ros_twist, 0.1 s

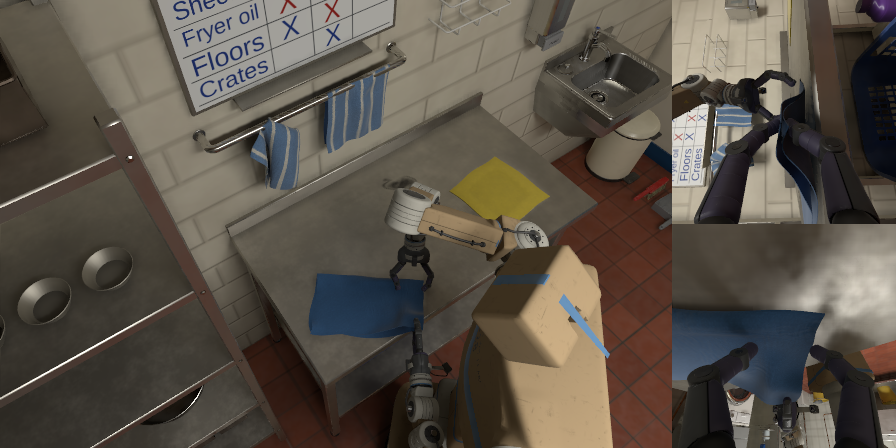R 267 -297 908, -6 42 -91, -99 -14 1, 61, tips 0 -39 146, 0 38 147. L 238 -170 920, 19 -98 0, 0 0 -100, 0, tips 0 7 147, 0 -9 149. Camera 298 440 2299, 14 -55 -83, -98 -20 -3

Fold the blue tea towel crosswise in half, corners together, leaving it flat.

right_twist: {linear: {x: 0.001, y: -0.003, z: -0.018}, angular: {x: 0.00, y: 0.00, z: 0.00}}
right_gripper: {position: 0.061}
right_thumb: {thumb_x: 0.000, thumb_y: 0.000, thumb_z: 0.000}
right_index: {index_x: 0.000, index_y: 0.000, index_z: 0.000}
left_twist: {linear: {x: 0.000, y: 0.000, z: 0.000}, angular: {x: 0.00, y: 0.00, z: 0.00}}
left_gripper: {position: 0.000}
left_thumb: {thumb_x: 0.000, thumb_y: 0.000, thumb_z: 0.000}
left_index: {index_x: 0.000, index_y: 0.000, index_z: 0.000}
